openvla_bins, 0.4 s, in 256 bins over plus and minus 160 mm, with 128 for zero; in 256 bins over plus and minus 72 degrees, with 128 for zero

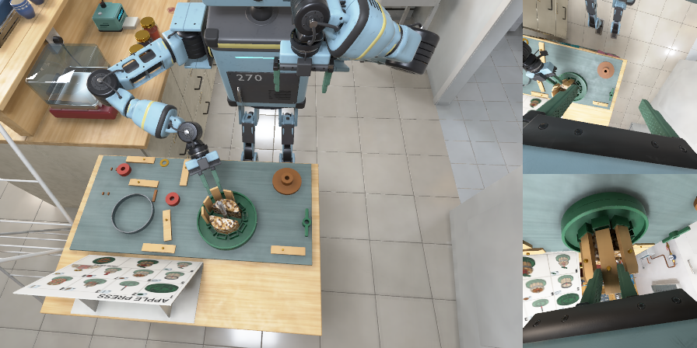R -162 51 1003, 35 92 16, 91 -38 15, 27. L 102 -227 754, 4 46 89, 100 5 -7, 110. Base. Camera 1051, -4 -45 -89

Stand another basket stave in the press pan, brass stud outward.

129 130 131 127 128 129 0 128 128 128 128 128 128 255 128 128 128
